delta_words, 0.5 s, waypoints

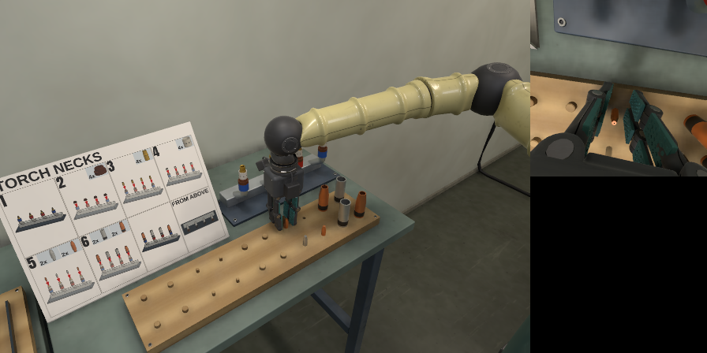R 33 622 697, 0 100 0, 90 0 45, 28. Camera 643, -1 58 81, 100 2 0

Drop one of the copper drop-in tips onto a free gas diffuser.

R down 1 tipaway 0 close 27
